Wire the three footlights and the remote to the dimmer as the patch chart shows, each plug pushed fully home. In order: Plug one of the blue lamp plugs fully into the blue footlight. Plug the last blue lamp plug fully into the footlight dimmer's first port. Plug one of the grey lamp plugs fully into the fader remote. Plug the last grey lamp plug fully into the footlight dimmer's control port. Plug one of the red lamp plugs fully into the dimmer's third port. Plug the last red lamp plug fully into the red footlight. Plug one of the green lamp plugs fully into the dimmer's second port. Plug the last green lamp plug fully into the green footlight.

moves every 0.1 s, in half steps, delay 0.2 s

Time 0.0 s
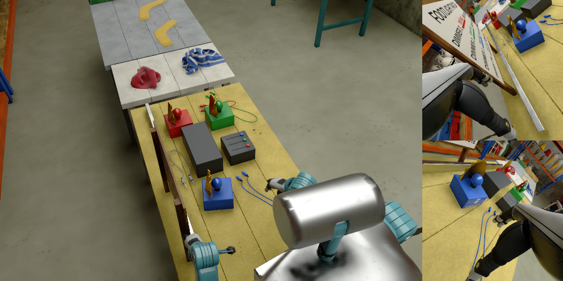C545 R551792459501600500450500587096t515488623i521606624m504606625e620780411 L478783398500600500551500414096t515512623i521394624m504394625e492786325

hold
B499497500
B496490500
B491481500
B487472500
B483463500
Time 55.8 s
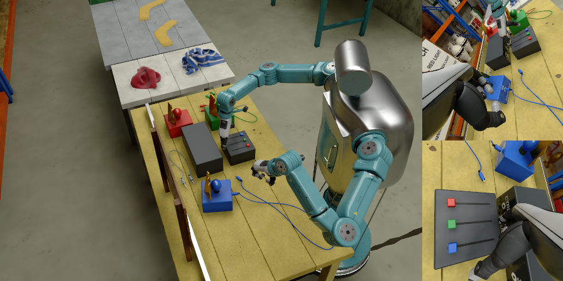C545 R507814568517591538461542418074t515488623i512611621m506544574e558759619 L538778472500600500576500435011t518472606i517435608m507457574e595766407

R535506512i506491504
R535506512i507489505
R537506511i507487506
R537504513i507486506
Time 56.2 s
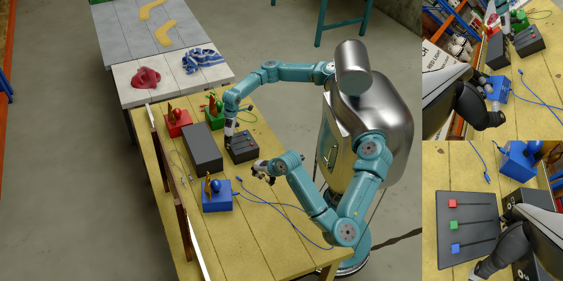C545 R513813570517591538460541418075t515488623i512612620m506544574e561759624 L538778472500600500576500434011t518472606i517435608m507457574e594766407

R532504511i507485506
R512506505i506485505
R490502498i505487504
R487484495i502492502
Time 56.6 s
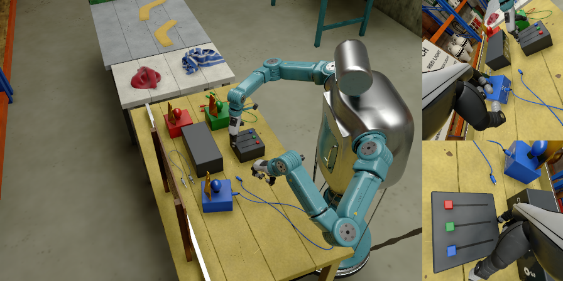C545 R518813571517591538460541418072t515488623i516606624m506544574e563759628 L538778472500600500576500434011t518472606i517435608m507457574e594766407

R495460498i502496501
R499446503i501500500e495470503
R501448502
R500466500i496508498
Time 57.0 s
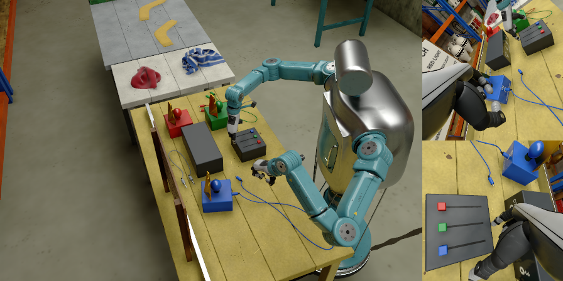C545 R517808571517591539461542418067t515488623i520596627m506544574e562758627 L538778472500600500576500434011t518472606i517435608m507457574e594766407

R499488498i495509497
hold
hold
hold
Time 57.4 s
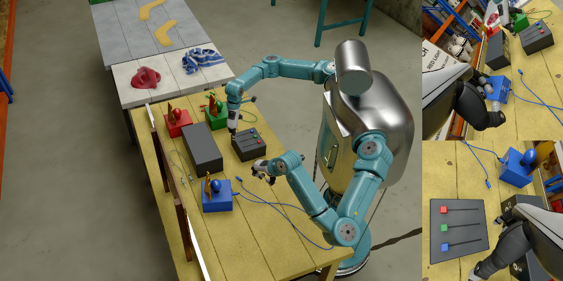C545 R517802571518590539461543418071t515488623i517603625m506544574e561754627 L538778472500600500576500434011t518472606i517435608m507457574e594766407

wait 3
R501500470495504504500t500510501i500497500
R501498439492508506500t500515501i500491500
R504500411488512508500t500516498i500490500
R504502398486514511500t500514491
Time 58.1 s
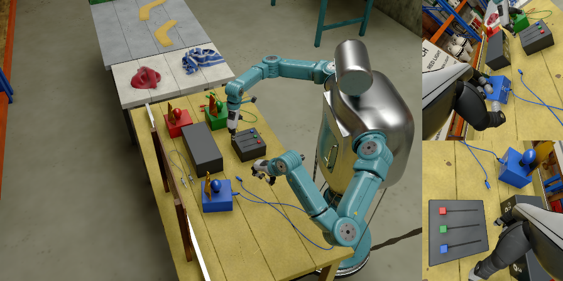C545 R517803569517591537460541418067t515490623i516600625m506544574e561754626 L538778472500600500576500434011t518472606i517435608m507457574e594766407

R505508393485516514500t500514484i499493491
R507516392485518514500i500489484e483516452
R507532396484518517500t501511490i501489483
R504546403483520520500t501511496i501491489
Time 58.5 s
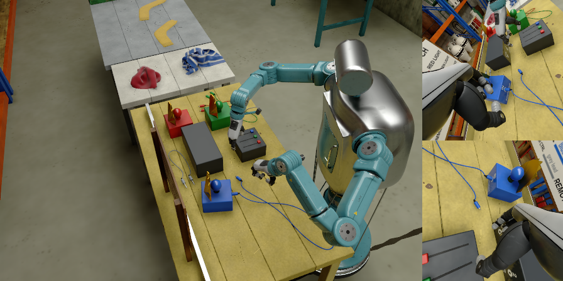C545 R517803547513595527449530419041t516510616i515588625m506544574e557758617 L538778472500600500576500434011t518472606i517435608m507457574e594766407

R503566414482520522500t501508498i501490496
R503578429484520521500i501491499
R504574449486518518500t500500499i501495500
R503558470489514514500t500499500i500497500
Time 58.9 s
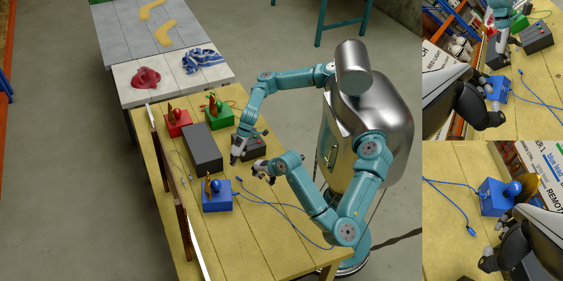C545 R518813526503599514435513425021t517523607i516574608m506544574e555765606 L538778472500600500576500434011t518472606i517435608m507457574e594766407

R502534486
Rt500503500
R500502500501500502500t500502500i500497499m500500499
Ri500499500m499500500
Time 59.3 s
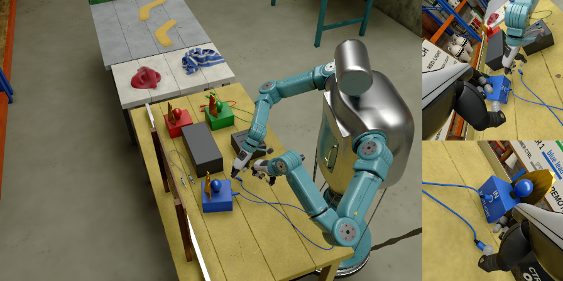C545 R518825518494600507427501432018t517523606i517568608m506544574e558775602 L538778472500600500576500434011t518472606i517435608m507457574e594766407

Ri500498499
R501504502t501501500i500501500
R497522504
R496540506500498500500m501500500
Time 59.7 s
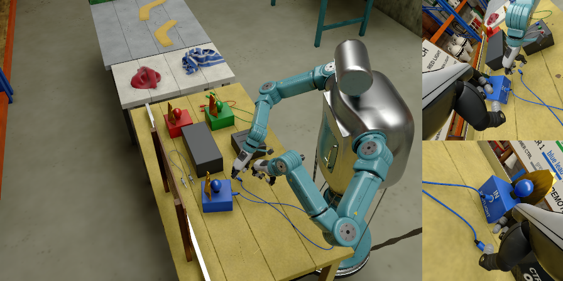C545 R518825517494600507427500432015t517525606i517567608m506544574e558775602 L538778472500600500576500434011t518472606i517435608m507457574e594766407

R498544505
R499538503e504510500
R498532501
R498524501
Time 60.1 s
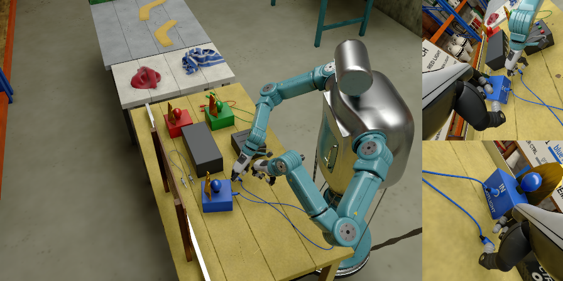C545 R518832518494600507427500431014t518526606i517568607m506544574e560778602 L538778472500600500576500434011t518472606i517435608m507457574e594766407

R501514502
hold
hold
Rt500503500i500498501
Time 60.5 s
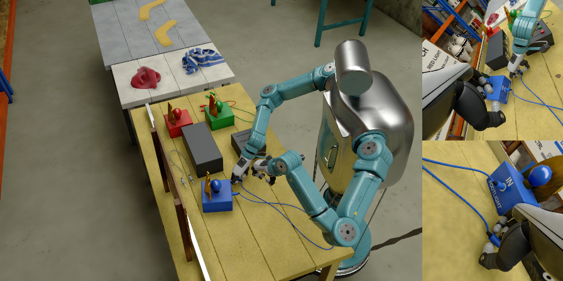C545 R517837519493600507427500431014t518526606i517567607m507544574e560779601 L538778472500600500576500434011t518472606i517435608m507457574e594767407

Rt500505500i500496501
hold
Ri500496501
Rt500502500i500496500
Ri501496500
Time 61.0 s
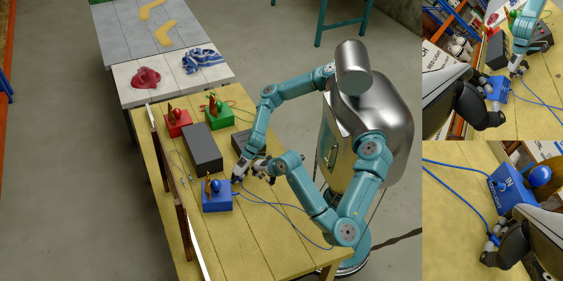C545 R517837518493600507427500431009t518530606i518565607m507544574e560779601 L538778472500600500576500434011t518472606i517435608m507457574e594767407

Rt500502500i500496500
R501504502t500502500i500496501
Rt500503500i500496501
Rt500499500i500500501
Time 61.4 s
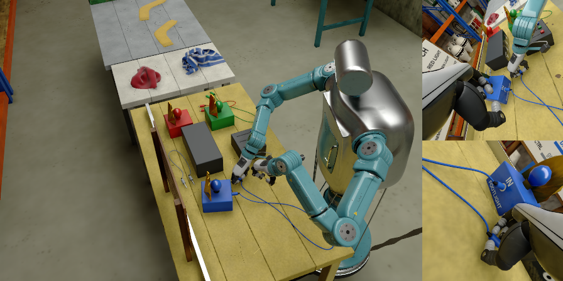C545 R517837518493600507427500431005t518532606i518561607m507544574e561779601 L538778472500600500576500434011t518472606i517435608m507457574e594767407

Rt500502498i500498498m500500499
Rt501506497i501495497m500500497
Rt501508496i501493496
Rt501508497i501493497m500500497
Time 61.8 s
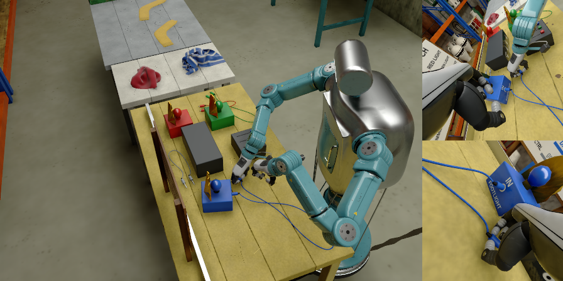C545 R517837518493600507428500431004t517533606i518559607m507544574e560779601 L538778472500600500576500434011t518472606i517435608m507457574e594767407

Rm500500497
R501496502m500500497
R501488502i501493498m500500497
R499472498m500500497
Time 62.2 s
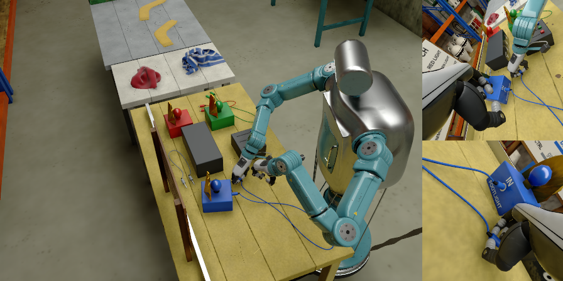C545 R517837519493600507427500431001t518535606i519558606m507544570e561780601 L538778472500600500576500434011t518472606i517435608m507457574e594767407

R499460498
R499454498m500500497
R499454498
R500466500i502493496m500500497
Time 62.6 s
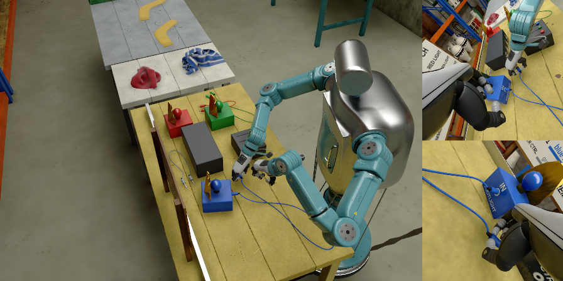C545 R517831519493600507427500431001t518535606i518558607m507544566e559777602 L538778472500600500576500434011t518472606i517435608m507457574e594767407

R498484501
R500498500
Rm500501499
hold
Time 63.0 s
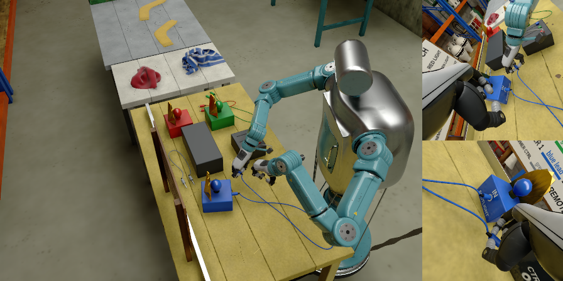C545 R517825518494600507427500431001t518535606i519558607m507544563e558775603 L538778472500600500576500434011t518472606i517435608m507457574e594767407

hold
R502494495500490500500 L479498502496502497500t499504500i499496500
R504488489500480500500 L453496505491504495500t499509500i499490500
R506484486499472498500 L430494507486506494500t498515504i498485503
R510480484499468498500 L415492508483508493500t497515510i498483511
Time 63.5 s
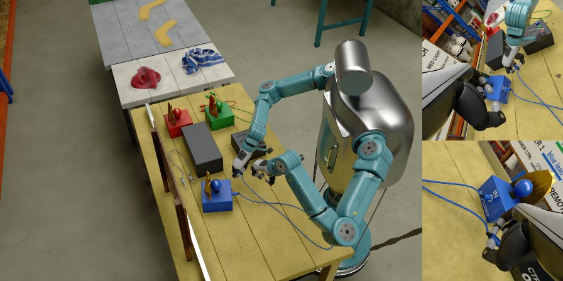C545 R518825518493600507429500429002t518535606i520558607m507545563e558774602 L537778472501600499575499434012t517472606i517434608m507457574e593766408

R510478484497464499500e490474503 L407492510481508494500t498515515i499483517
R510478484497462499500 L405492511481510494500t500518514i500482513
R510478484499464498500 L402492510481510494500t501519508i501487507
R511478481499464498500 L402492510482510495500t501516502i500490501
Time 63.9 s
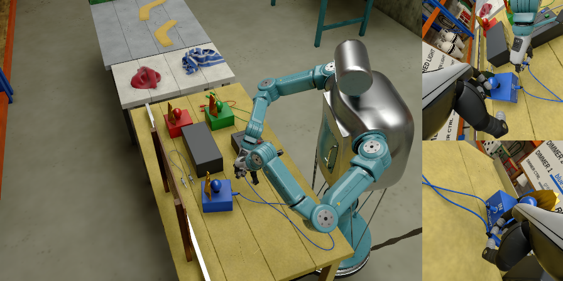C545 R519821514493600505448500415002t518535606i520558607m507545563e556770603 L520776473506599487571486431039t515489616i515414619m507457574e577762420

R508480480499464498500 L406494508482510495500i500491499
R510480480499464498500 L410494508483510497500t500506499
R511480481499464498500 L427494505486508498500
R509480482501464497500 L448496503488506499500
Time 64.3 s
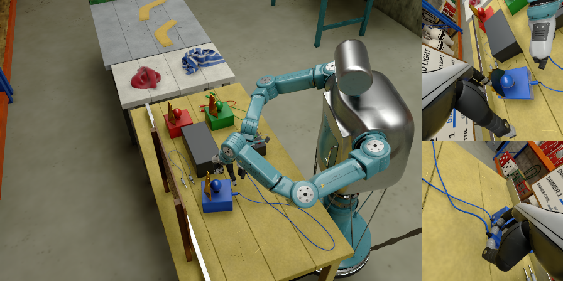C545 R521816511493600502473500404002t518535606i520558607m507545563e554766601 L499775475511596474564473428067t516509624i515398625m507457574e564751438

R511478481501462497500 L473498500
R513478480499462498500 L490498498496500502500
R513478480500464500500
R511480481500466500500 L498500501
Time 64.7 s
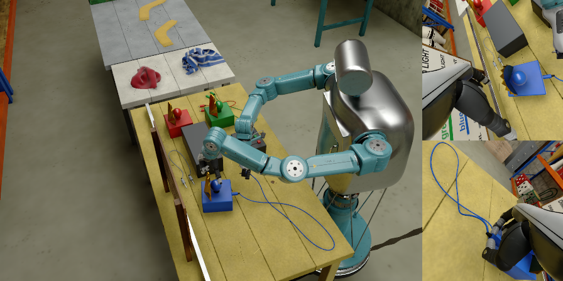C545 R524812507494600500500500400002t518535606i520558607m507545563e553764595 L488774476512593466560466428071t516512623i515396624m507457574e559740453

R506484486502470499500
R506490490502478499500
R505494496500488500500
R502496499
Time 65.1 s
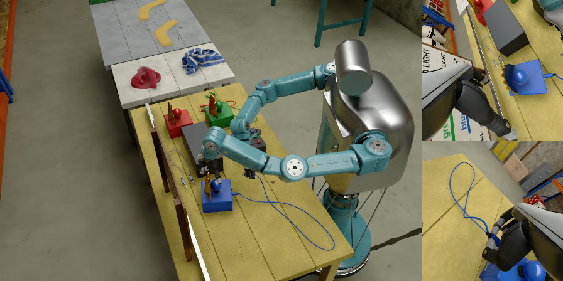C545 R526807503495600499526500403002t518535606i520558607m507545563e552762588 L487774475511593465561466428071t516512623i515396624m507457574e559740453

hold
Rt502507497
hold
B501496500
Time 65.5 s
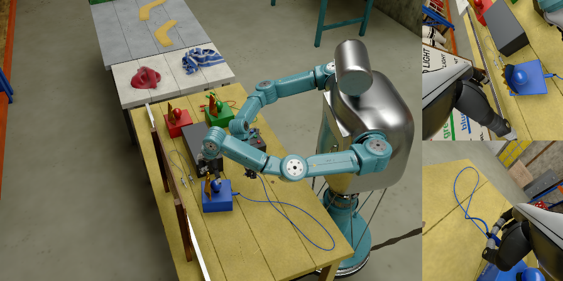C545 R527806502495600498531500405002t518535606i520558607m507545563e552762587 L487774475511593465561466428071t516512623i515396624m507457574e558740453

B504486500
B508474500
B512462500
B515453500
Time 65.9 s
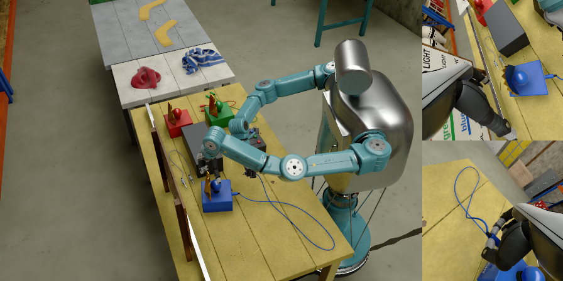C545 R526806504495600499531500405002t519535606i520558607m507545563e551762589 L487774477511593465561466428071t516512623i515396624m507457574e558740456

B517447500
B518443500
B518441501
B517443501
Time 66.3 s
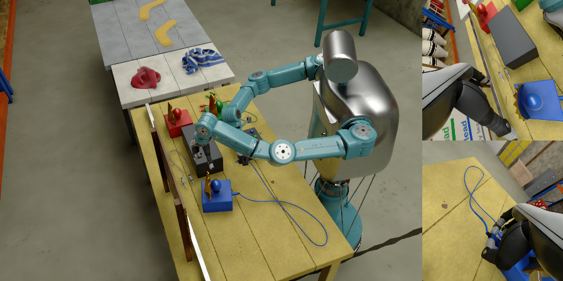C545 R518806524495600499531500405002t519535606i520558607m507545563e543762609 L479774497511593465561466428071t516512623i515396624m507457574e550740475

B516448500
R501500497 B514455500
B511464500
B508475500
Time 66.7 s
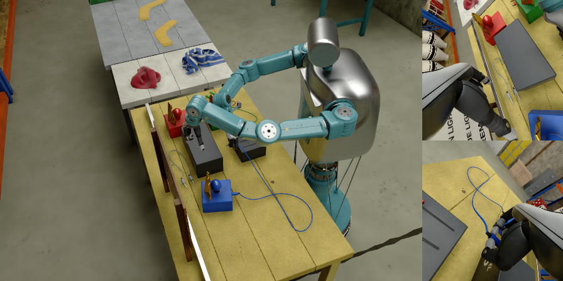C545 R508806549495600498531500405002t519535606i520558607m507545563e534762634 L469774522511593465561466428071t516512623i515396624m507457574e541740500

L503500496 B504487500
hold
hold
hold
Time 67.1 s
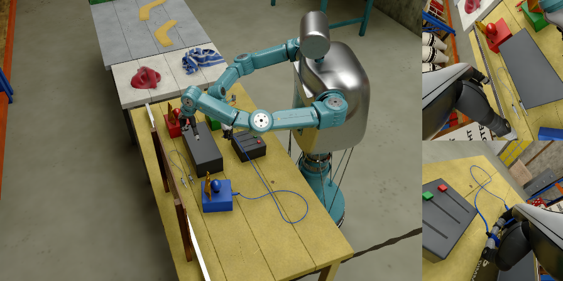C545 R504806561495600498531500405002t519535606i520558607m507545563e529762645 L465774534511593464561465428071t516512623i515396624m507457574e536740512

hold
hold
hold
hold
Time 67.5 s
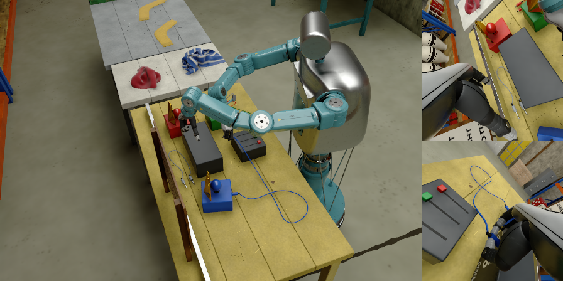C545 R504806560495600498531500405002t519535606i520558607m507545563e529762645 L465774533511593465561466428071t516512623i515396624m507457574e536740511

hold
hold
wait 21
R491526500499500503500 L500520500
R485556501498500505500 L499544503
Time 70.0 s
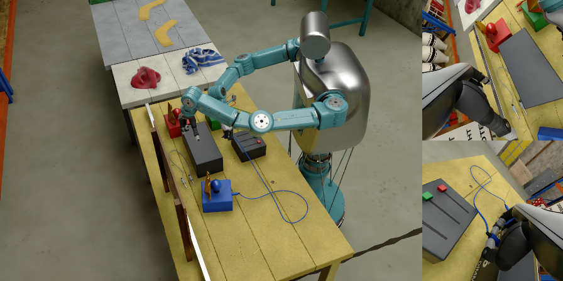C545 R504806560495600498531500405002t519535606i520558607m507545563e529762645 L465774533511593465561466428071t516512623i515396624m507457574e536740511

R481576503498500505500 L499566503
R479580503496500506500 L497576504
R487572502498500505500 L498582505
R496556502 L499580507
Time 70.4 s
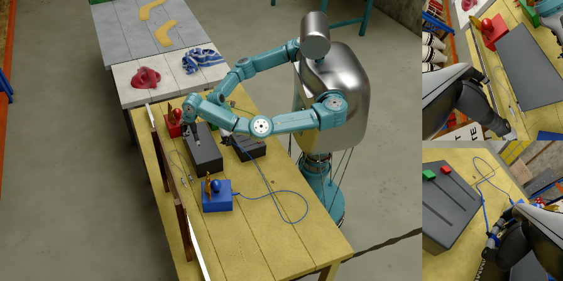C545 R501816560492600497531500405002t519535606i520558607m507545563e531767644 L465782534511593465561466428071t516512623i515396624m507457574e536746510

R501532502 L498566505
L497546504
L498524501
hold
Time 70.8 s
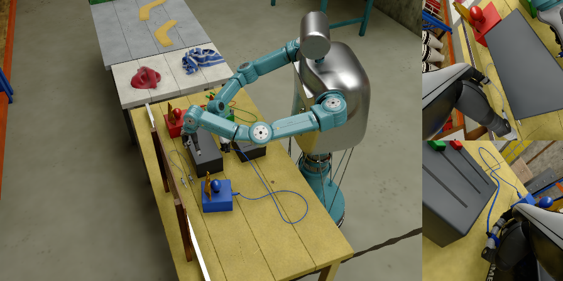C545 R500829560490599497531500405002t519535606i520558607m507545563e533773642 L464800535511593465561465428071t516512623i515396624m507457574e537755510

hold
hold
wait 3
R499496498500498504500 L503514501
R496494495497498508500 L506528504
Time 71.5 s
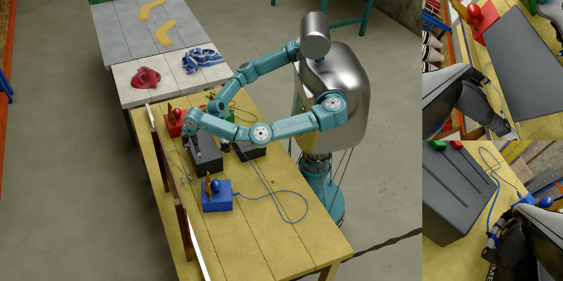C545 R500829561490599497531500405002t519535606i520558607m507545563e533773642 L464802535511593465561466428071t516512623i515396624m507457574e538756511

R488496495498498505500 L506536504
R484498494 L504534503
R484498494 L500520500
R487498495 L500508500
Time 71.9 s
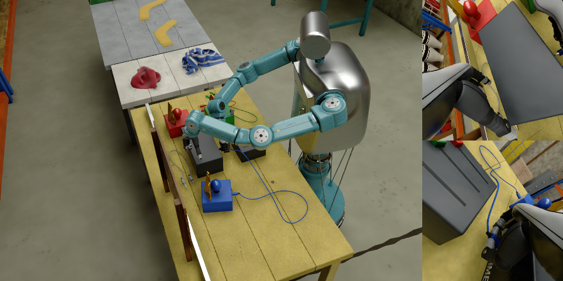C545 R498828560486599496532500405002t519535606i520558607m507545563e533772642 L465806535511593465561466428071t516512623i515396624m507457574e538759510

R488498495
R487498495
hold
hold
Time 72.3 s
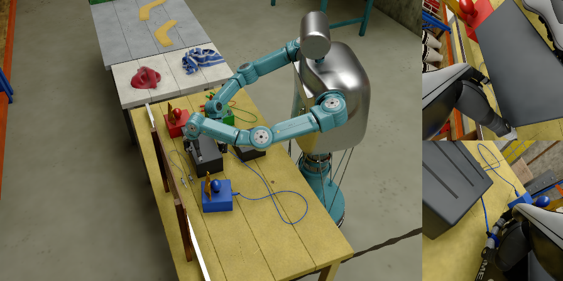C545 R496828559487599496532500405002t519535606i520558607m507545563e533772639 L466809536511593465561466428071t516512623i515396624m507457574e539760510

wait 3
L499500498
hold
L497502499
hold
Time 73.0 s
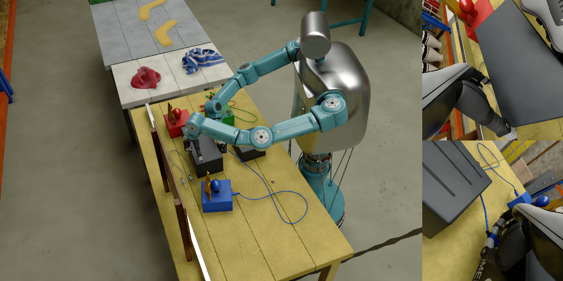C545 R495827559486599496532500405002t520535606i520558607m507545563e533771638 L466809535511593465561466428071t516512623i515396624m507457574e539760510

hold
R495500498 L500500500
hold
hold
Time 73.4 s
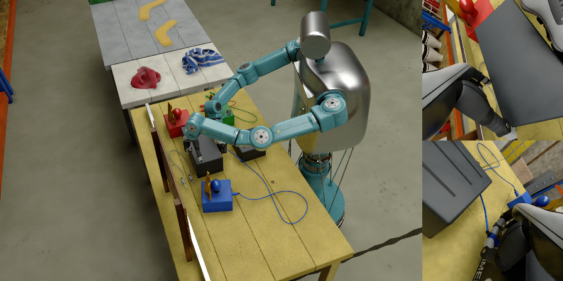C545 R495827559486599496532500405002t520535606i520558607m507545563e533771638 L465809535511593465561466428071t516512623i515396624m507457574e539760511

R496500502497500508500t500506497
R499500503495500513500t500503499i500497499e498500528
R504502503494500516500t500499500i500500501
R506500504493500517500i500501500
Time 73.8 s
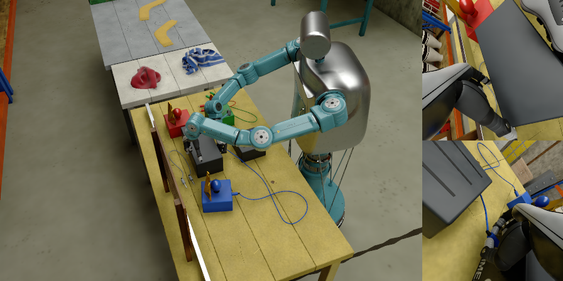C545 R495827558484599495532500405002t520534606i520558607m507545563e533772639 L465809535511593465561466428071t516512623i515396624m507457574e539760510

R508502503493500517500t500498500i500502499
R511502504494498516500t500498500i500502499
R510500502494498516500t500497501i500502499
R506500504494500516500t500498500i500502500
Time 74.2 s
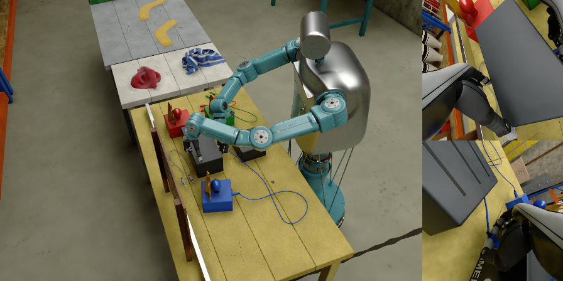C545 R495827559473596491532500405004t520533606i520560608m507545563e533773646 L465809535511593465561466428071t516512623i515396624m507457574e539760510

Rm500499502
Rt499500500i499502501m500499506
Rt498500500
Rm500500506
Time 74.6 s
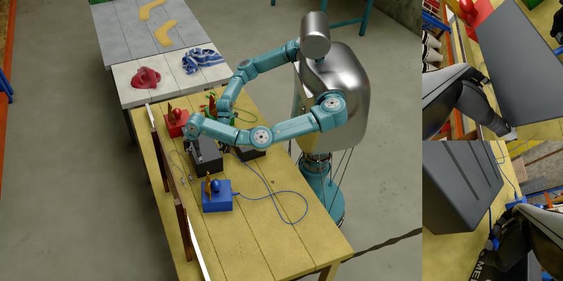C545 R497827559462592487533500406008t520530607i520562607m507545563e534774651 L465809535511593465561466428071t516512623i515396624m507457574e539760510

Ri499500500m499500506
Rt499500500i499500500m499500505
hold
Rm500500502
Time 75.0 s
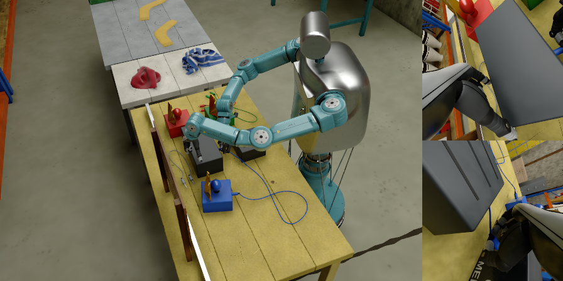C545 R497827559462592487533500406008t518530607i519563608m507544570e534774651 L465809535511593465561466428071t516512623i515396624m507457574e539760510

R502500499t500504500i500496500
R505500502498498501500t500505500
R508502503i501495500
Rt500503500i501495500
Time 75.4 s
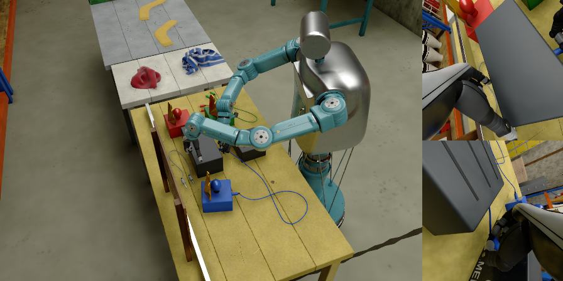C545 R497827559462592487533500406006t518532607i518562608m506543574e534774651 L465809535511593465561466428071t516512623i515396624m507457574e539760510

Ri501495500
R495500498t500496500i501495500 L505500502
R490500498i500495500 L512500503
R489498496i500494499 L513500505
